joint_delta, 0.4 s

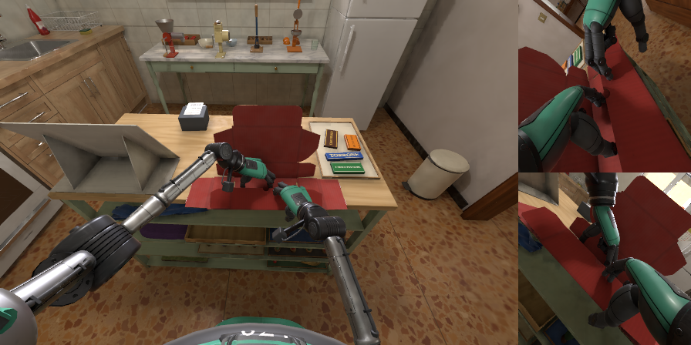R joints -10 -2 -13 110 10 -41 -17, 458 -59 850, 35 14 -93, 86 35 38, 72, tips 15 1 125, 24 92 125, 7 85 123, -10 40 66, -21 39 59. L joints 42 16 -44 66 63 -60 -61, 546 31 837, 18 2 -98, -17 99 -2, 80, tips 13 0 124, 22 -96 125, 7 -94 125, -10 -41 66, -22 -39 60. Torso joints 338. Base. Head 2 45. Camera 91 4 1395, 68 3 -73, 4 -100 0

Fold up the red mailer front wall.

R526500502460496484507508t500500500i500499500m497517504r500500500l500500500 L506483497452508508470499t504499501i504501500m500500500r500500500l500500500 T499 B500500500 E499500
